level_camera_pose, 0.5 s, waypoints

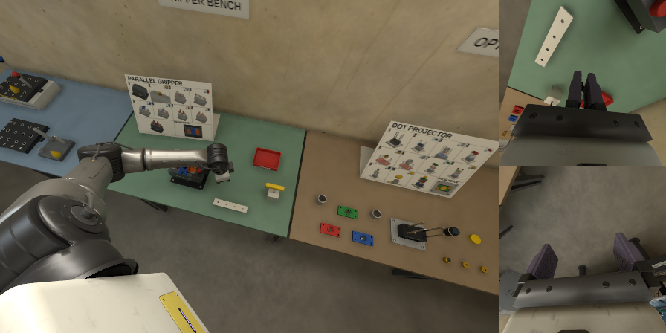R 469 532 -236, 0 100 0, 71 0 -71, 94. L -110 783 331, 0 100 0, -24 0 97, 9. Base. Head 45 64. Camera 941, 0 90 44, 100 0 0
R617633191500600500571500429094 L472696333500600500476500597009 B500500500 E500500

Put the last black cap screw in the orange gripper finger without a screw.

L462696338500600500409500542000
